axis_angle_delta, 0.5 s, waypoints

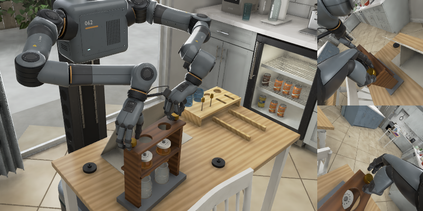R 589 -201 308, 0 0 -100, 36 -93 0, 48, tips 17 14 123, 26 78 124, 6 79 125, -13 40 65. L 554 27 305, 0 0 -100, 11 99 0, 21, tips 17 -27 124, 25 -64 124, 6 -64 124, -14 -43 56. Base. Camera 1259 -702 937, -64 58 -51, 66 75 3

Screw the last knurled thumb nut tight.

right position: 0.3 0.2 -0.2; rotation: 0.00 0.00 1.00 17.5; gripper: 4.8; thumb: 0.0 0.0 0.0; index: 0.0 0.0 0.0; middle: 0.0 -0.1 0.0; ring: 0.0 0.0 0.2
left position: 0.0 0.0 0.0; rotation: -0.32 -0.13 -0.94 0.1; gripper: 0.6; thumb: 0.2 -2.5 -0.8; index: -0.1 1.4 -0.4; middle: 0.0 1.4 -0.7; ring: 0.0 0.0 0.0
base: 0.0 0.0 0.0
